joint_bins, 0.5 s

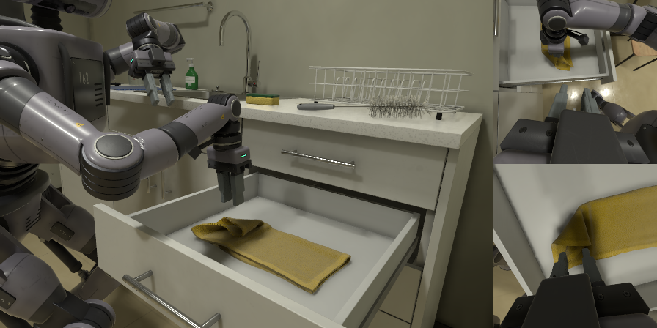R joints 60 27 -58 92 57 -102 10, 496 -160 720, 12 -1 -99, 66 -74 9, 29. L joints 116 21 -86 122 91 -63 49, 326 -49 933, 29 -49 -82, -86 -51 0, 28. Torso joints 201. Camera 432 -877 998, 13 96 -26, 99 -12 5

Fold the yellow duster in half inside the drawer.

129 127 129 125 130 127 126 77 128 128 128 128 128 128 128 76 128
